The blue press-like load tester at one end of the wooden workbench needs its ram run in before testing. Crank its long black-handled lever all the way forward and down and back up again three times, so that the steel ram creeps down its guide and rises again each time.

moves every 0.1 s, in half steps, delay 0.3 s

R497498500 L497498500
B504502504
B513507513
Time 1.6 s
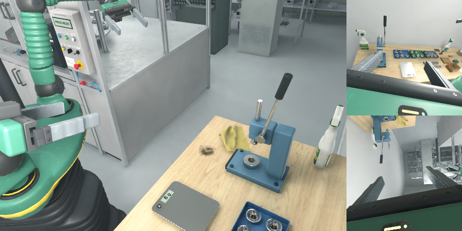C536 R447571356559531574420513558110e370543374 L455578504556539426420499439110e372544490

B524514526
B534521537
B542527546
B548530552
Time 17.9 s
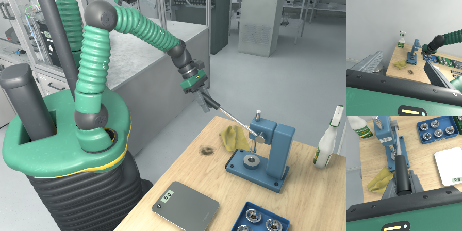C536 R524653463543585470443500418026e444549443 L464578568577539449445499416110e390544528

R496594498
R502570496503500503500
R505546493
R505522493
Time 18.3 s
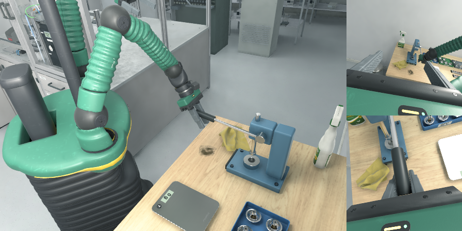C536 R520676466542586470443500418026e451556454 L464578568577539449445499416110e390544527

R505508493
hold
hold
R503482495
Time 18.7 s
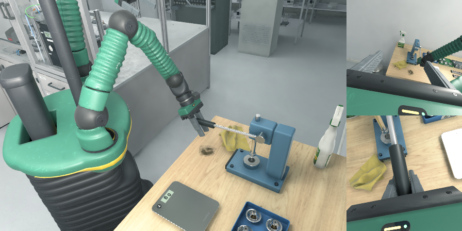C536 R520684466542586471443500418026e455561460 L464578568577539449445499416110e390544527

R502462496
R503436495
R505414493
R511398488497500500500
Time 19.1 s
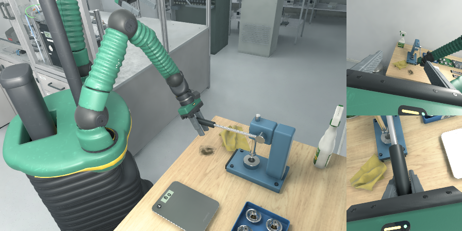C536 R520682466541586472443500418026e455560459 L464578568577539449445499417110e390544527

R518390484
R526388478
R533390474497500497500
R541394468
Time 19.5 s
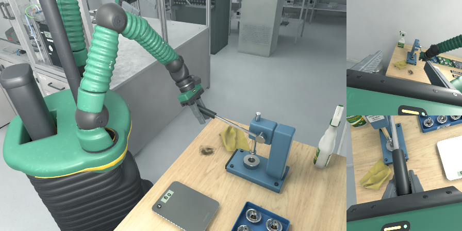C536 R521664465541587472443500418026e449553449 L464578568577539449445499417110e390544527

R548398464497500497500
R554404459497500497500
R562410455
R566418452497500497500
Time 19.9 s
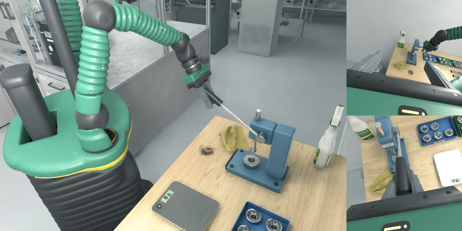C536 R529642459542586471443500418026e443548440 L464578568577539449445499417110e390544527

R573426446496500495500
R577436445
R578444444496500493500
R584452442
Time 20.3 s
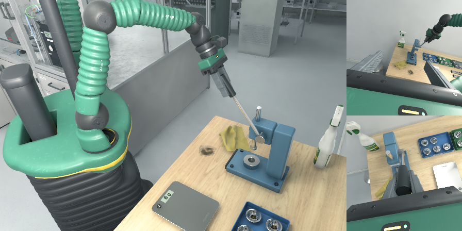C536 R543625450541586472443500418026e445548436 L464578568577539449445499416110e390544528

R587460439
R587470439
R587478439495500491500
R578488444
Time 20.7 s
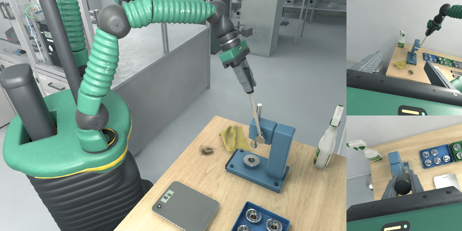C536 R559615438542586471443500418026e454551437 L464578568577539449445499416110e390544528

R571494451
R554496462
R533496474
R502492496
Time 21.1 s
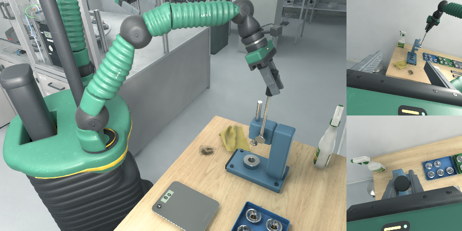C536 R577612426543585470443500418026e468559435 L464578568577539449445499416110e390544527

R475488514
R449486533
R428488545
R413496555
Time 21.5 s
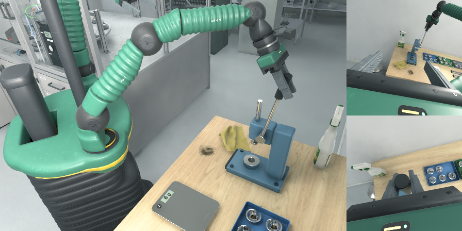C536 R583613422545584469443500418026e475564434 L465578567577539449445499416110e390544527

R405506562
R404516563504500505500
R405526562505500506500
R410538558506502508500
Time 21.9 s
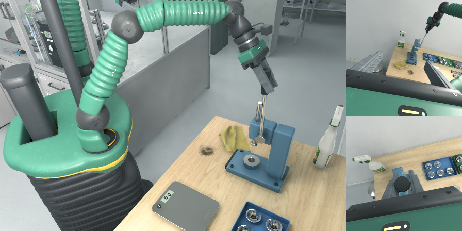C536 R569612432546583468443500418026e462555437 L465578568577539449445499417110e390544527

R412546556
R413558555
R417566554505500506500
R422574550505500509500
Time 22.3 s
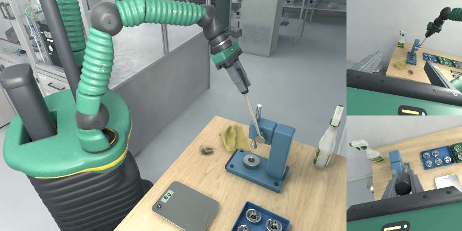C536 R551618444546583468443500418026e449549437 L464578568577539449445499417110e390544527

R428580545
R436590541504500507500
R442598536
R452600530504502507500
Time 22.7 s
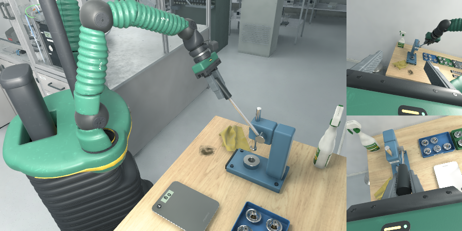C536 R535632455544584469443500418026e442547437 L464578568577539449445499417110e390544528

R460604524
R470610517504500505500e536526543
R478612511
R488604505
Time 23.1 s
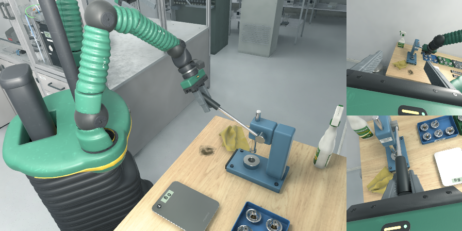C536 R524653463543585470443500418026e444549443 L464578568577539449445499416110e390544528

R496594501
R500570497503500503500
R503546495
R503524495503500503500
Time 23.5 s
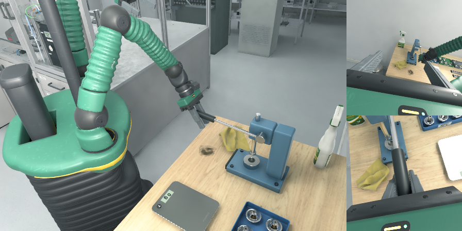C536 R520676465543586471443500418026e451556454 L464578568577539449445499416110e390544528

hold
hold
hold
R502484496
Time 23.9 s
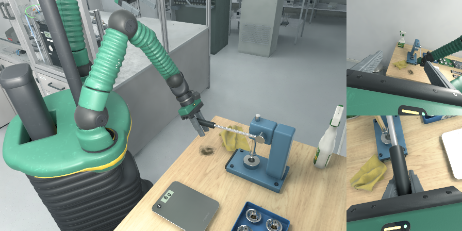C536 R520684465542586471443500418026e455561460 L464578568577539449445499416110e390544527

R500464497
R502436496
R503414495499500498500
R509398489
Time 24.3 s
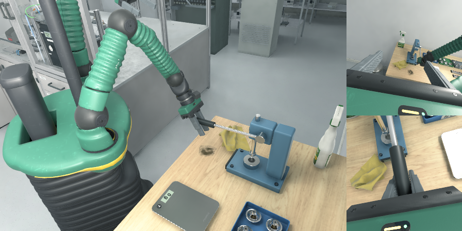C536 R520682466541587472443500418026e455560459 L464578568577539449445499417110e390544527

R516390484496500498500
R524388479
R532390476
R539392469497500497500
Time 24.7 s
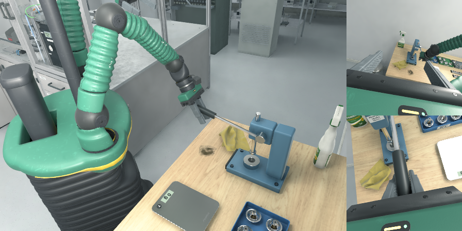C536 R522664465541587472443500418026e449553449 L464578568577539449445499417110e390544527

R547398466
R553404460
R560410457
R566420452496500495500
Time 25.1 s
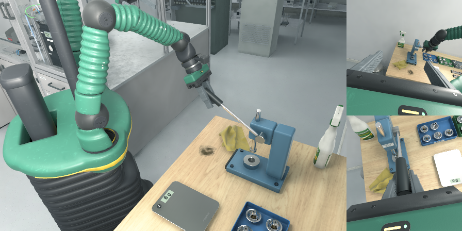C536 R529642459541587471443500418026e443548440 L464578568577539449445499417110e390544528

R571426448
R577436445
R580442443
R585454439496500493500
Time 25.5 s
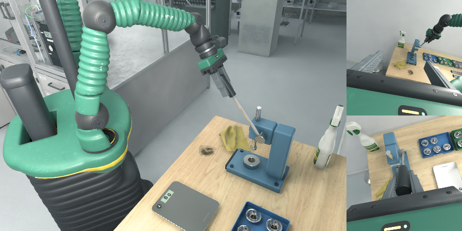C536 R542625450542586471443500418026e444547437 L464578568577539449445499416110e390544528

R585460439
R589470438495500491500
R589478438
R578488444
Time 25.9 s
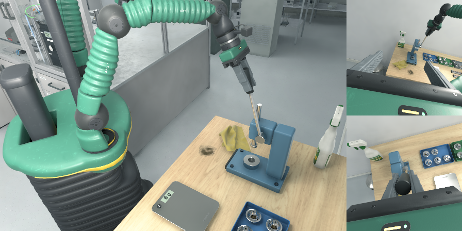C536 R559615439541587472443500418026e454551437 L464578568577539449445499416110e390544527

R571494448
R554498459
R536500472
R517498486
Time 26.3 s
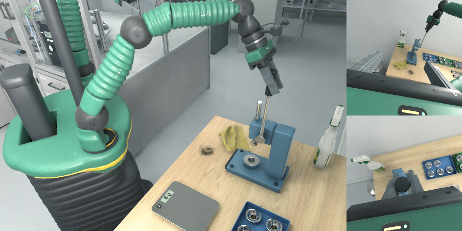C536 R577612426543585470443500418026e469559436 L464578568577539449445499416110e390544527

R503494495496500495500
hold
R499494498499500498500
hold
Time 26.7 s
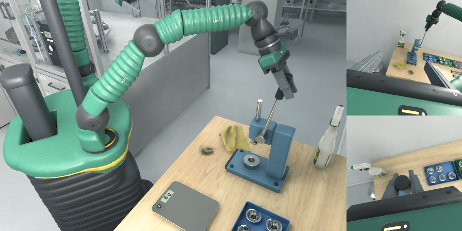C536 R584613421544585469443500418026e476565434 L464578568577539449445499416110e390544527

hold
R497498500500500500515
R497498500500500500508
hold
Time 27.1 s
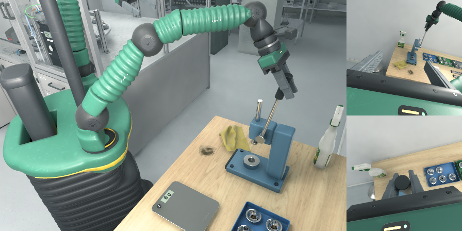C536 R584612421545584469443500418026e476565434 L464578568577539449445499416110e390544527

R496498498
R496496498500500500540
R487488503500500500540
R478478511500500500540
